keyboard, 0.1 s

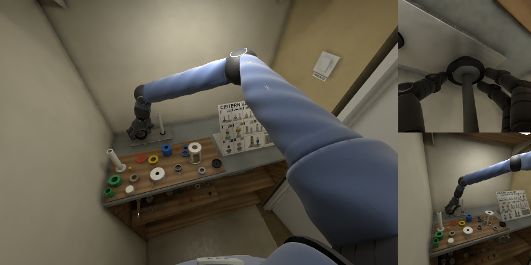R -374 677 687, -35 89 28, -74 -8 -67, 65, tips 0 -45 174, 15 48 176, -15 37 174. Camera 1547, 0 70 71, 100 0 0

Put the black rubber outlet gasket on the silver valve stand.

> f3 x15
